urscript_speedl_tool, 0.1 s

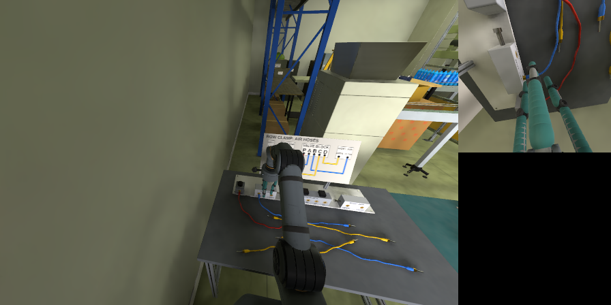R 228 742 623, 0 100 1, 40 0 -92, 45. Base. Camera 856, 0 58 81, 100 0 0

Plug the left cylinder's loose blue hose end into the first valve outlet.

speedl(in_tool([0.188, 0.154, 0.002, -0.01, 0.00, 1.32]), a=5)
rq_move(166)
set_base([0.000, 0.000, 0.00])
